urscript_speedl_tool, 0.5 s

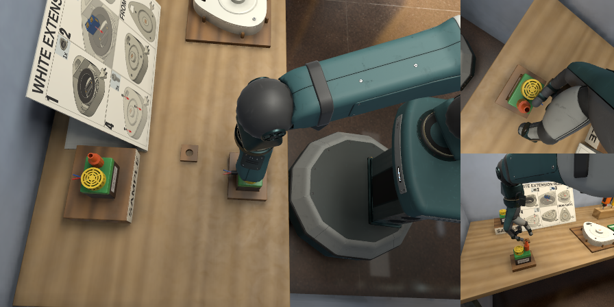R 95 613 213, 14 80 59, -18 60 -78, 18, tips 15 24 125, 15 70 125, 7 43 74. Camera 769, 7 95 31, 100 -7 0

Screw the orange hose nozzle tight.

speedl(in_tool([0.001, 0.000, 0.000, -0.01, 0.00, -0.01]), a=5)
rq_move(89)
set_thumb([0.000, -0.054, 0.002])
set_index([0.007, 0.050, 0.002])
set_middle([-0.004, 0.055, 0.090])
